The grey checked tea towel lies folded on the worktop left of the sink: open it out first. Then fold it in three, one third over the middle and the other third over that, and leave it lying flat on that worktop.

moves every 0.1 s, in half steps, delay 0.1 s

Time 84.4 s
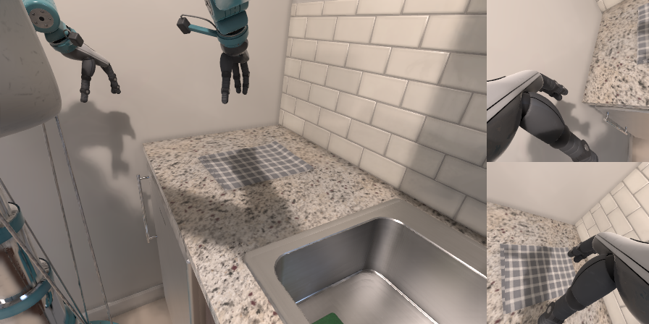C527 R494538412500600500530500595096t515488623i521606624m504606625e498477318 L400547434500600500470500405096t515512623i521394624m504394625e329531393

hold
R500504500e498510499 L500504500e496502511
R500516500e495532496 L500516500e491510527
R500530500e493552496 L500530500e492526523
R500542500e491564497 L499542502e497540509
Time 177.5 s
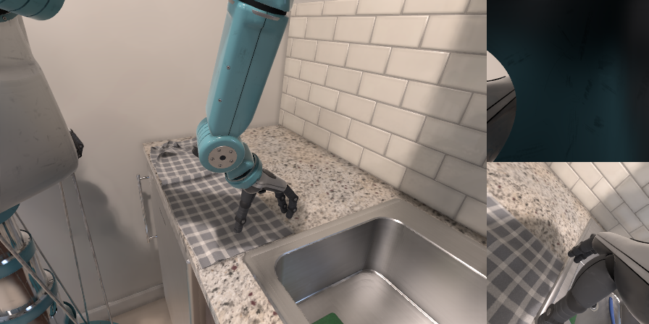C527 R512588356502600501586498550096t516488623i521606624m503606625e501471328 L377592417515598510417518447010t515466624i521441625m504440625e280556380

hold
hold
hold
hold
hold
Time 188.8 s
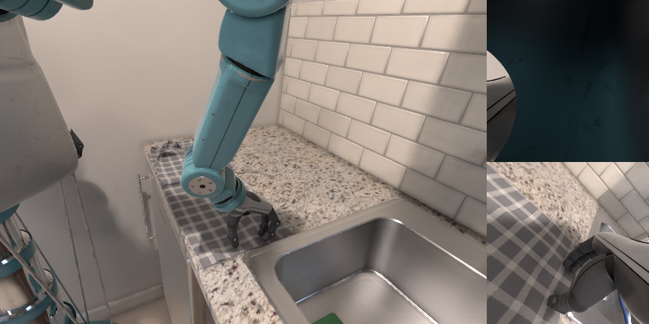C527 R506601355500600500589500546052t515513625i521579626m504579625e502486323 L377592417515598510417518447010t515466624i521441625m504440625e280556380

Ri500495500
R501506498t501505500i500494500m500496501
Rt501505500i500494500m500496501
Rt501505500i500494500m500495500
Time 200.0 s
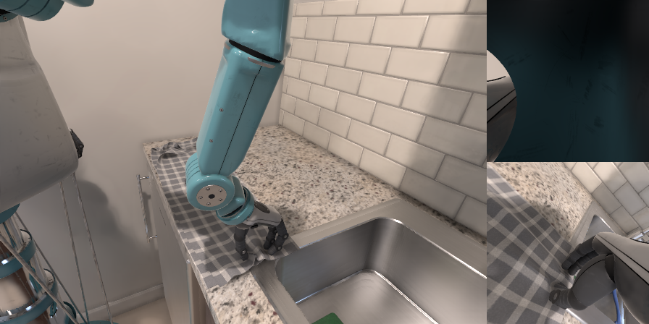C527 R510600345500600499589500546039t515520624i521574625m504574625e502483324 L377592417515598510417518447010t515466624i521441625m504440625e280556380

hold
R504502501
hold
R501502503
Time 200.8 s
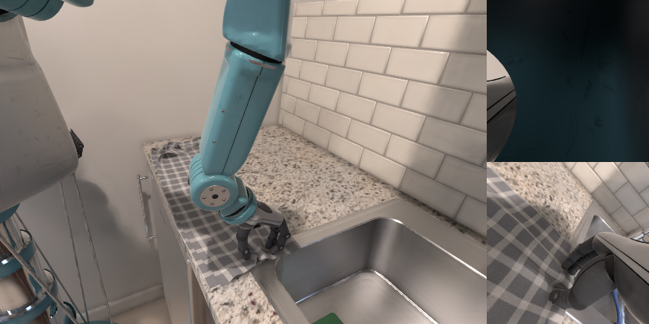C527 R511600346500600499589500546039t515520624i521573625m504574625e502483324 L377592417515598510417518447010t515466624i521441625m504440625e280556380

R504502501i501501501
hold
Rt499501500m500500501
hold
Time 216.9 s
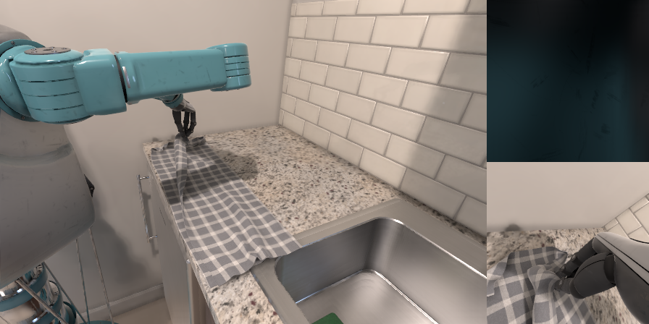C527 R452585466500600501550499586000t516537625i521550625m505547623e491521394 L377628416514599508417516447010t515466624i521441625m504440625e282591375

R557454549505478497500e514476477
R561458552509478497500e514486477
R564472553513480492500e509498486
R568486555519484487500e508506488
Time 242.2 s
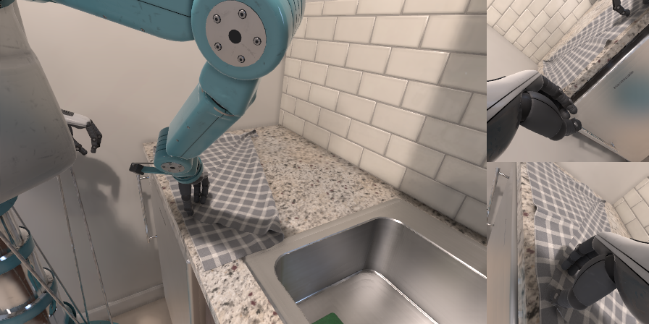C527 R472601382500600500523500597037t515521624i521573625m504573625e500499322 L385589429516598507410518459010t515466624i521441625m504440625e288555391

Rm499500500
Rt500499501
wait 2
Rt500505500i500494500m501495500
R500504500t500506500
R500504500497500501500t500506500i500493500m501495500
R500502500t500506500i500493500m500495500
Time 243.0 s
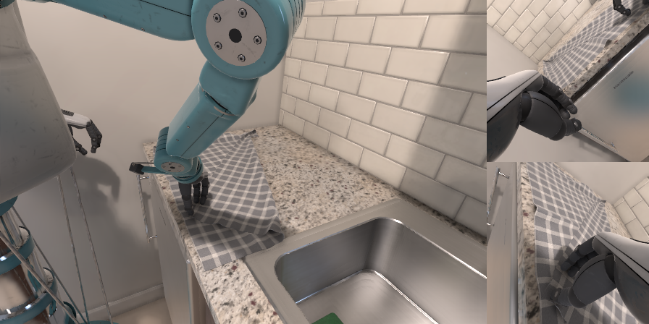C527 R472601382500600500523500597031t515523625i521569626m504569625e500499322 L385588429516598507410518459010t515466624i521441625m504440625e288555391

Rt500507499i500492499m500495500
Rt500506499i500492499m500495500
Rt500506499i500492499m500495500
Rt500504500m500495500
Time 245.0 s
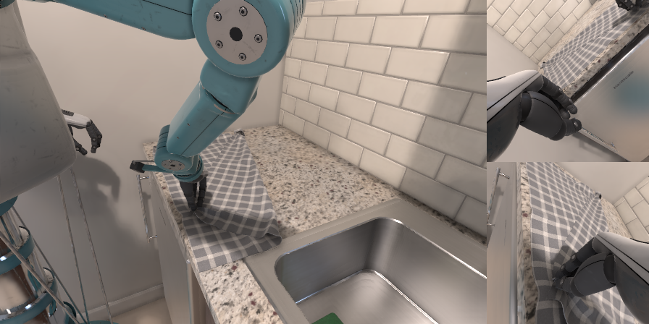C527 R472600382500600499523501597000t514540625i523551626m505551626e500498322 L385589429516598507410518459010t515466624i521441625m504440625e288555391

hold
R500494500500500500500
R501484503502500501500
R506474508i496478489
R508468515
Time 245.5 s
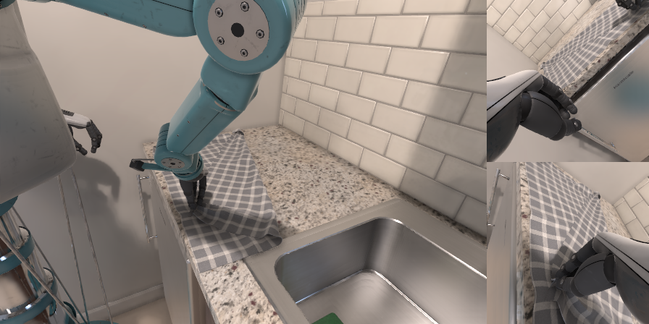C527 R472599382500600499523501597000t514540625i522550626m506551626e500497322 L385589429516598507410518459010t515466624i521441625m504440625e288555391

R511464523
R514464526
R511470523
R509478518
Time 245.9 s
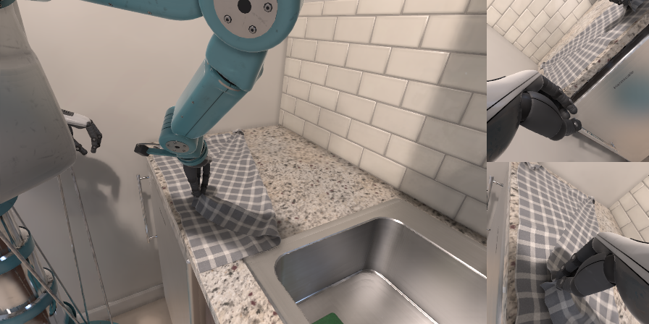C527 R475592386500600499523501597000t514540625i522551626m506551626e501492323 L385588429516598507410518459010t515466624i521441625m504440625e288555391

R503490509
hold
hold
hold
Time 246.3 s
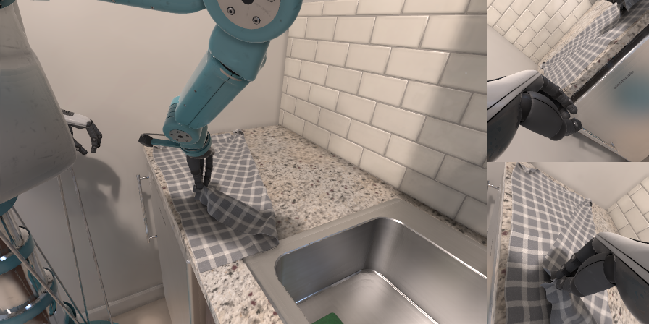C527 R476589389500600499523501597000t514540625i522551626m506551626e502490323 L385588429516598507410518459010t515466624i521441625m504440625e288555391

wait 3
R513492504503504497500
R526482511506506496500
R545470517506512494500
R560462522509516492500
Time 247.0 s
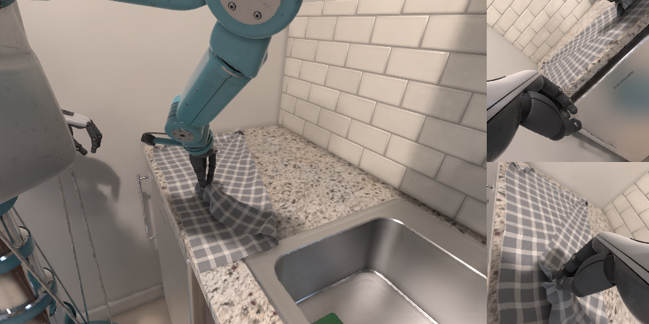C527 R478587390501600502525498597000t514540625i522551626m506551626e502488323 L385588429516598507410518459010t515466624i521441625m504440625e288555391

R570458525510518491500
R575456527510518491500
R580458527509516492500
R583460524506514494500
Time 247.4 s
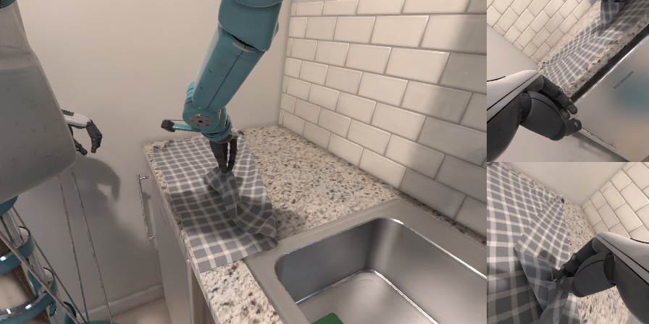C527 R493578395508599507537490592000t514540625i522551626m506551626e502481323 L385588429516598507410518459010t515466624i521441625m504440625e288555391

R585464522507512492500
R587470519507512492500
R590478515506512494500
R591484512504512493500
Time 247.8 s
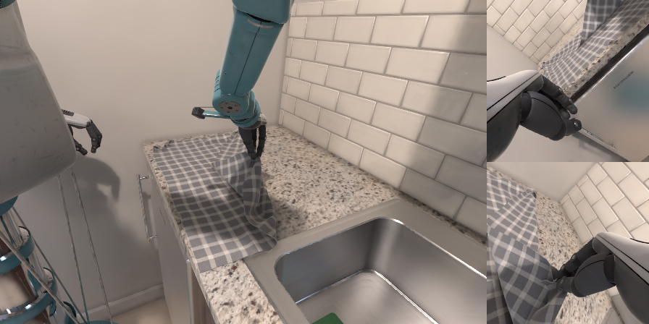C527 R508572400513599511544484589000t514540625i522551626m506550626e501476322 L385589429516598507410518459010t515466624i521441625m504440625e288555391

R592492510504512493500
R593496506504512493500
R595502500504512493500
R594508498504512493500
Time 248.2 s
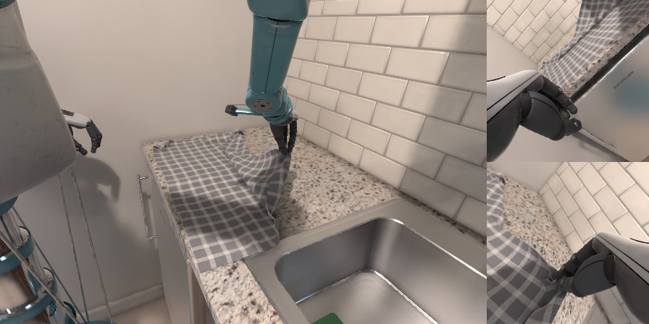C527 R531569402519597513551479583000t514540625i522551626m506550626e501478323 L385589429516598507410518459010t515466624i521441625m504440625e288555391

R592518495505514491500
R590524490505514491500
R587530487505514491500
R585536484503512491500
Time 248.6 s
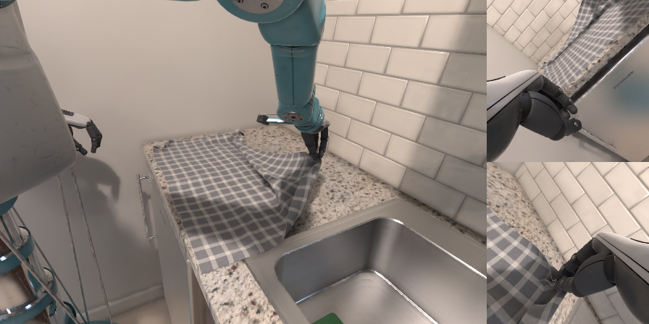C527 R551572401525596514558473577000t514540625i522551626m506550626e502486324 L385588429516598507410518459010t515466624i521441625m504440625e288555391

R580542481503512491500
R577548477505514491500
R572554474505514491500
R566558472503514491500
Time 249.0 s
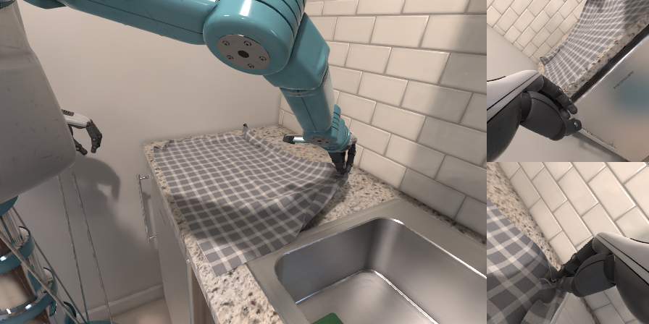C527 R566579398531594514562468572000t514540625i522551626m506550626e501501328 L385588429516598507410518459010t515466624i521441625m504440625e288555391

R559560469503514491500
R550558470503514491500
R535550472503512492500
R520540479499508496500
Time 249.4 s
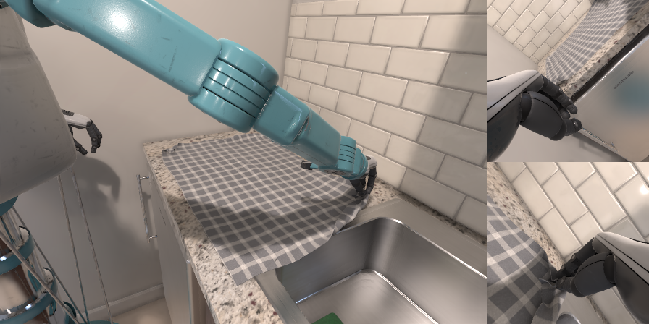C527 R582592391539591514567462564000t514540625i522550626m506550626e494521336 L385588429516598507410518459010t515466624i521441625m504440625e288555391

R506524489499504497500
hold
hold
hold
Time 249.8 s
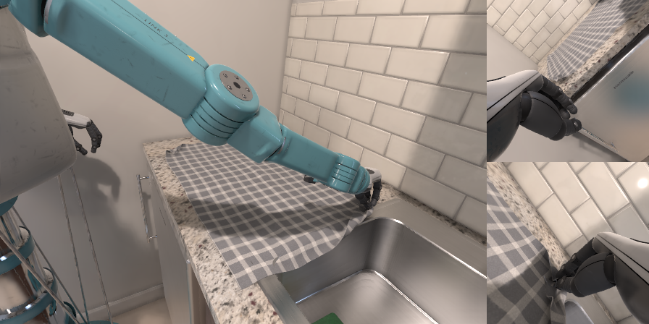C527 R584598388541590512569461561000t514540625i522550626m506550626e490528345 L385589429516598507410518459010t515466624i521441625m504440625e288555391

R502500501
hold
hold
hold
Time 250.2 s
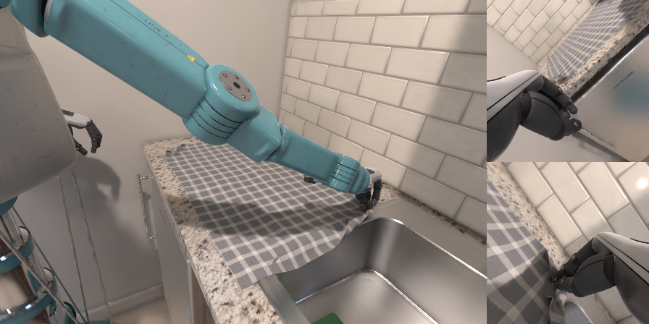C527 R584598388541590512569460561000t514540625i522550626m506550626e490528346 L385589429516598507410518459010t515466624i521441625m504440625e288555391

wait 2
Rt504527487i497481491m499492495
Rt502510495i499500499m499504498
Rt501490500i499513501m499518501
Rt501482500i499518500m500521501
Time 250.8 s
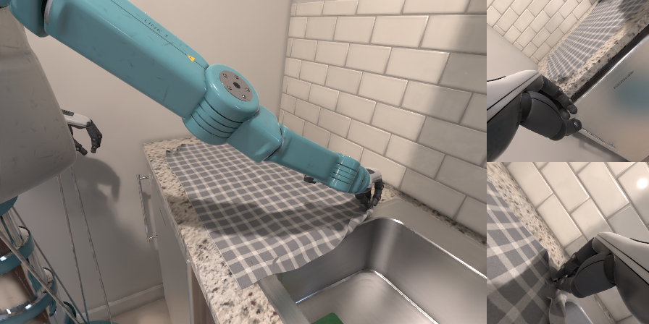C527 R584598388541590512569460561000t514541624i522553626m504553624e490528346 L385588429516598507410518459010t515466624i521441625m504440625e288555391

Rt502478501i499518500m500517501
Rt500488500i500511499m500507499
Rt500496500
hold
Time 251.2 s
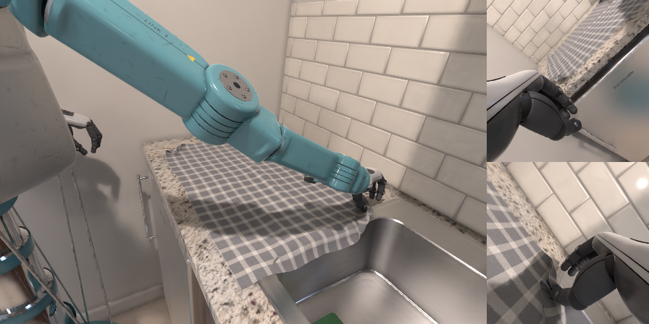C527 R584598388541590512569460561034t515522624i521571626m504572625e491528346 L385588429516598507410518459010t515466624i521441625m504440625e288555391

hold
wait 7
R501490498
R500476500
R498462499
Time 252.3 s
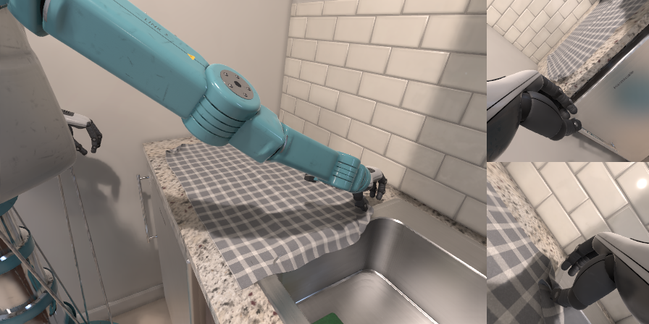C527 R584596388541590512569460561035t515522624i521572625m504572625e491528344 L385589429516598507410518459010t515466624i521441625m504440625e288555391

R493454502
R482454504501500503500
R463458509500498506500
R441460514497498508500
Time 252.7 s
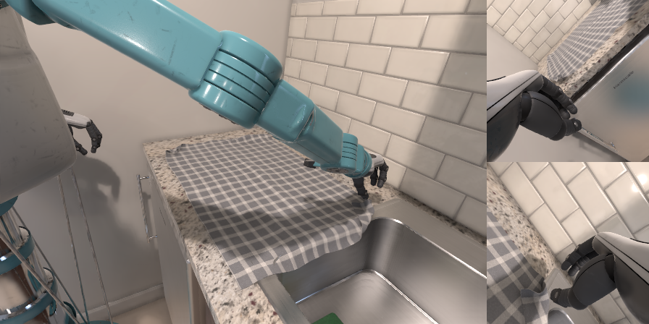C527 R581587389540591513569461561035t515522624i521572625m504572625e496517332 L385589429516598507410518459010t515466624i521441625m504440625e288555391

R420462518496498511500
R408464522497496514500
R403462524497496516500
R403462526497496516500
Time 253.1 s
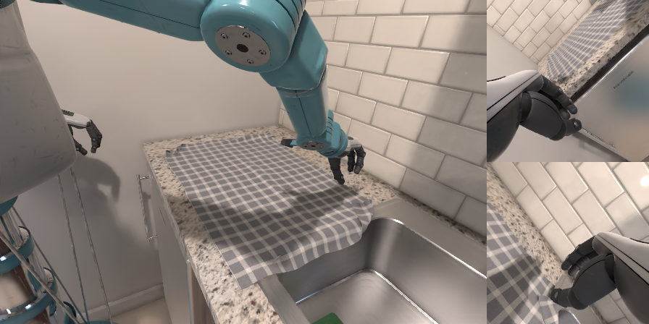C527 R564579392533594511571468563035t515522624i521572625m504572625e501497325 L385589429516598507410518459010t515466624i521441625m504440625e288555391

R402464528497496514500
R402474535496494511500
R403484543496494511500
R403494550497496509500
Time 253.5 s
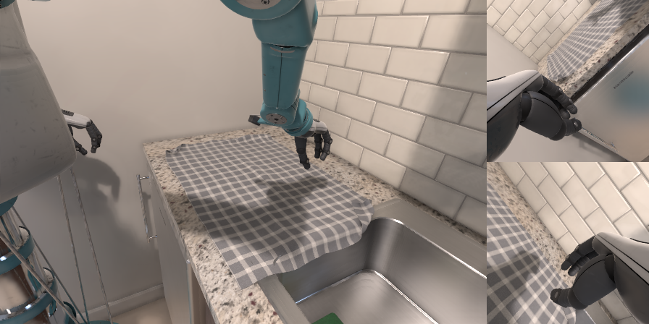C527 R543573398524597509572476565035t515522624i521572625m504572625e502484324 L385589429516598507410518459010t515466624i521441625m504440625e288555391

R404502552497496508500
R404506552497496508500
R407506551497496508500
R407506551497498508500
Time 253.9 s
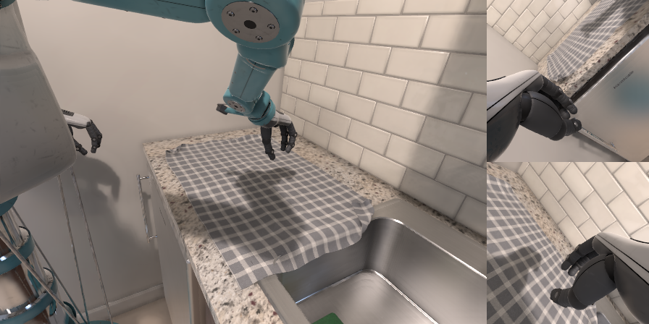C527 R522573409518598508571482567035t515522624i521572625m504572625e502492325 L385588429516598507410518459010t515466624i521441625m504440625e288555391

R407508551497498508500
R406508553497496508500
R404508552497496508500
R405508550497496508500
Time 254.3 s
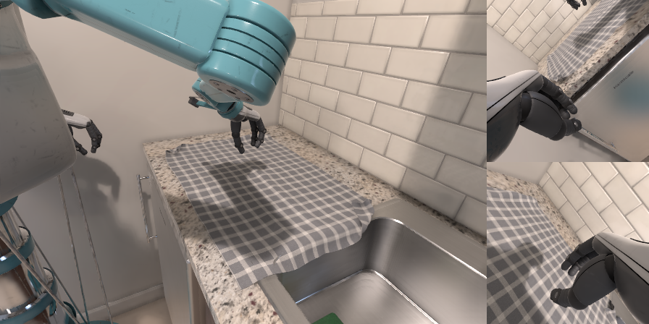C527 R502575420513599506571487569035t515522624i521572625m504572625e499509330 L385588429516598507410518459010t515466624i521441625m504440625e288555391

R407506551497496508500
R405508550496498507500e466566564
R405508550496498507500
R407508551497496508500
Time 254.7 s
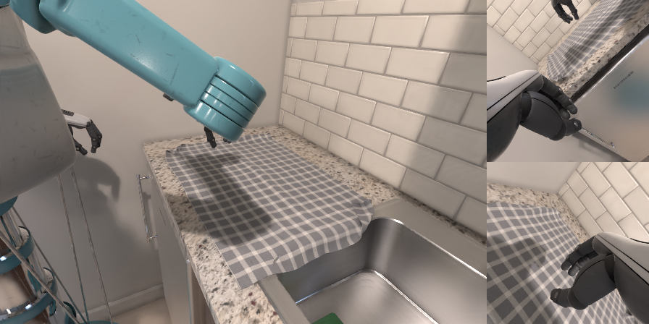C527 R484577429508600504570492571035t515522624i521572625m504572625e493525342 L385588429516598507410518459010t515466624i521441625m504440625e288555391

R407508551497496508500
R410506548498498506500
R416506543498498506500
R433506537498498506500
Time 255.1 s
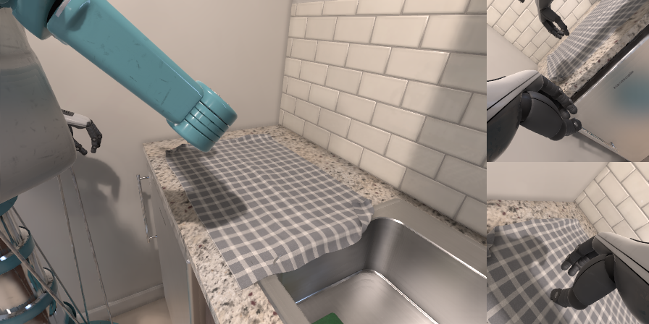C527 R464578439503600501569497572035t515522624i521572625m504572625e482536356 L385589429516598507410518459010t515466624i521441625m504440625e288555391

R451504526e475512538
R472502514499498502500
R490500505
hold
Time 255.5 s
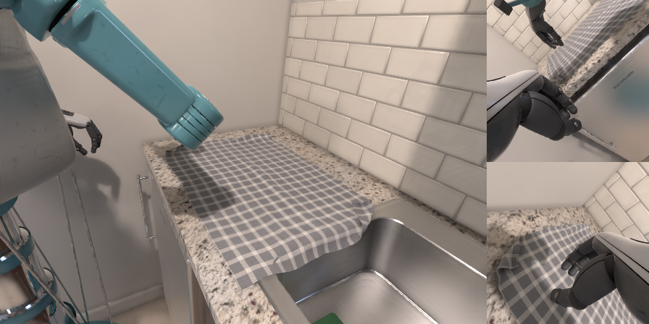C527 R453579445500600500568500574035t515522624i521572625m504572625e476539365 L385589429516598507410518459010t515466624i521441625m504440625e288555391

R500500500
hold
R499502502500498500500t500497500i500503500m500503500
R499502502500492500500
R496504505500484500500i500502500
R493506508500476500500
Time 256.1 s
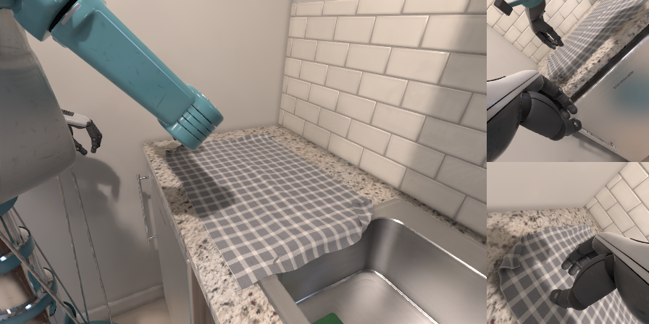C527 R453579445500600500566500575039t515520624i521574625m504574625e476539365 L385589429516598507410518459010t515466624i521441625m504440625e288555391

R492508510500470500500
R490510511500466500500
R489510513500464500500
R489510513500462500500
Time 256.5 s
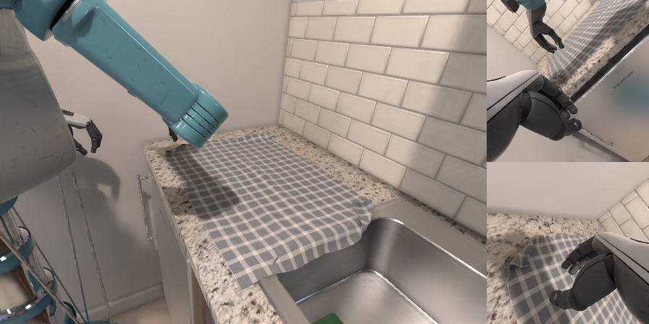C527 R451581447500600500549500587040t515519624i521574625m504575625e478537364 L385589429516598507410518459010t515466624i521441625m504440625e288555391

R489510513502462501500
R492510512501462503500
R492510512499462502500
R489510513500462500500
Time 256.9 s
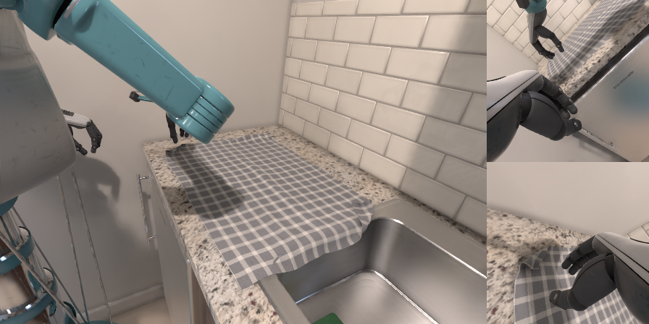C527 R449583450500600500523500597040t515519624i521574625m504575625e481535363 L385589429516598507410518459010t515466624i521441625m504440625e288555391

R489510513500462500500
R490510511500464500500
R489510513500464500500
R487512513499462502500
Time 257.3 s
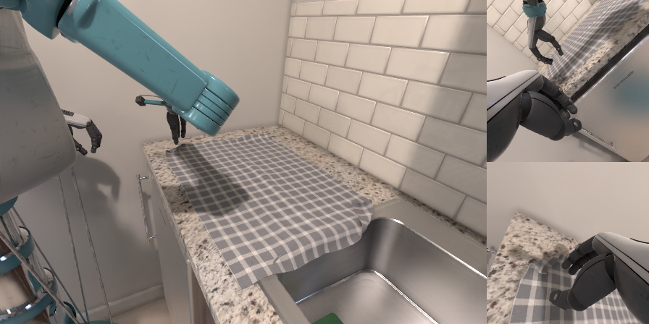C527 R447585453500600500495500600040t515519624i521574625m504575625e483532365 L385589429516598507410518459010t515466624i521441625m504440625e288555391

R489510513501462503500e508478520
R489508513502462501500
R490510511500462500500
R489510513500462500500
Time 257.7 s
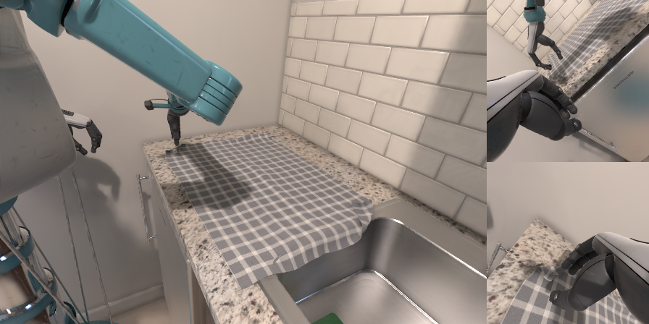C527 R444587456500600500468500595040t515519624i521574625m504575625e484528369 L385588429516598507410518459010t515466624i521441625m504440625e288555391

R489510513500462500500
R489510513500462500500
R489510513500462500500
R490510511500462500500
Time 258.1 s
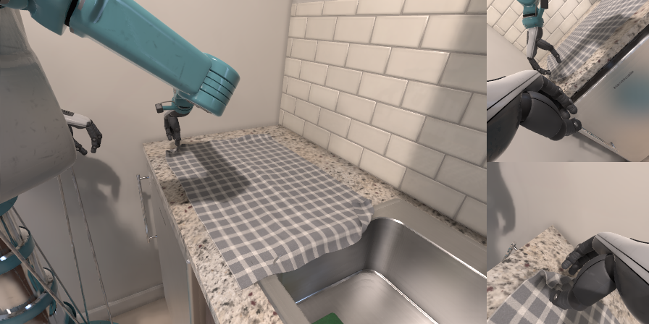C527 R442589458500600500446500584040t515519624i521574625m504575625e483526375 L385589429516598507410518459010t515466624i521441625m504440625e288555391

R490510511500464500500
R492508512500468500500
R492506510500472500500
R494506506500480500500
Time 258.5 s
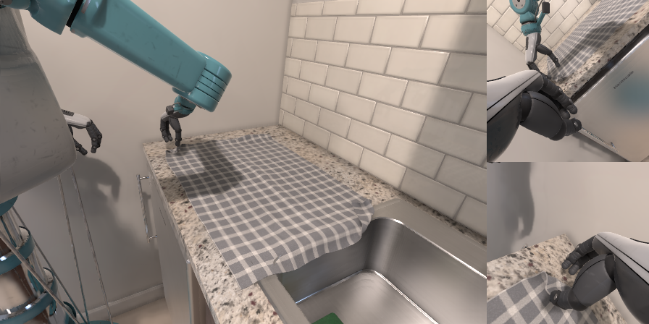C527 R440592461500600500424500565040t515519624i521574625m504575625e479526381 L385589429516598507410518459010t515466624i521441625m504440625e288555391

R497504503500488500500
R499500502
hold
hold
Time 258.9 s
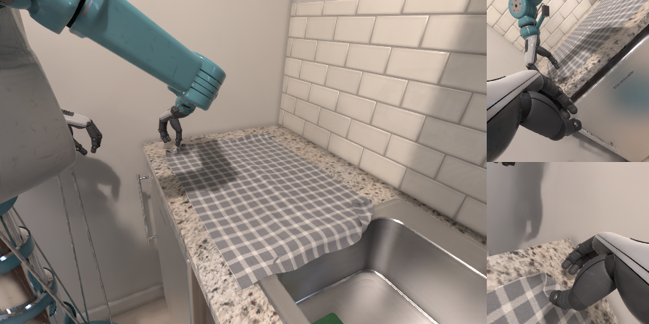C527 R439592462500600500418500557040t515519624i521574625m504575625e476526384 L385588429516598507410518459010t515466624i521441625m504440625e288555391

hold
R499506502
R497514503499500497500
R491524508497500495500
R490532511497500495500
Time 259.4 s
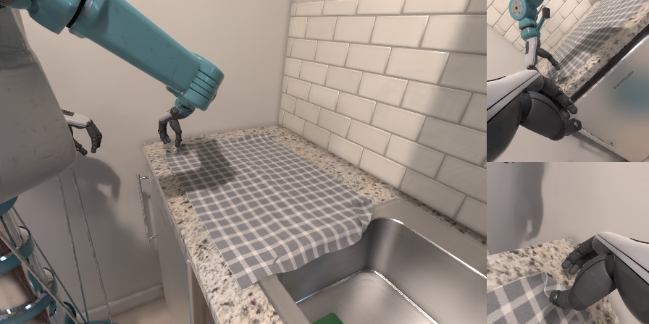C527 R439594462501600499418501557040t515519624i521574625m504575625e475527385 L385588429516598507410518459010t515466624i521441625m504440625e288555391

R490530509497500495500
R494526504
R499520502
R500512500
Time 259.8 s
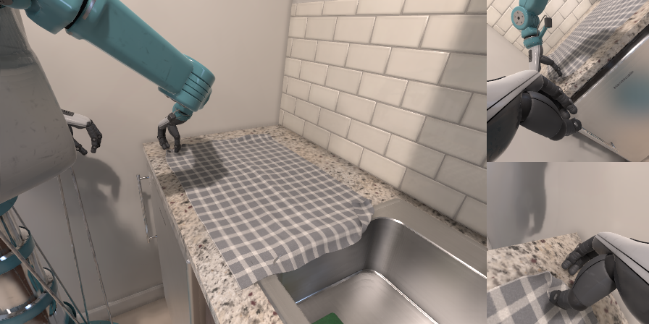C527 R437600464504600498418504557040t515519624i521574625m504575625e470528388 L385589429516598507410518459010t515466624i521441625m504440625e288555391

hold
R500504500
hold
hold
Ri500502500
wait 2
Rt500505500i500497500m500496500
R502504501500500500500
Rm500496500
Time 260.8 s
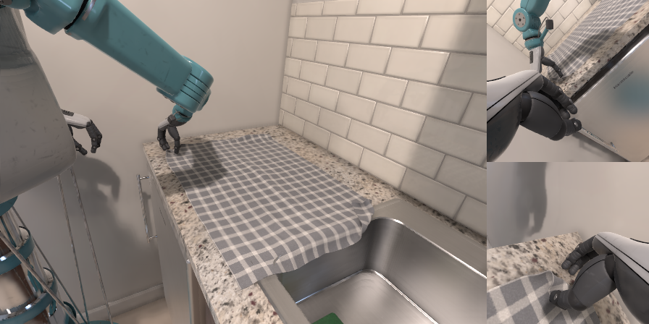C527 R437601464503600498418504557039t515520624i521573625m504574625e469529388 L385588429516598507410518459010t515466624i521441625m504440625e288555391

R503504499t500504500i500497500m500496500
Rt500504500i500497500m500496500
Rt500504500i500496500m500496500
R501504498500500500500t500504500m500496500
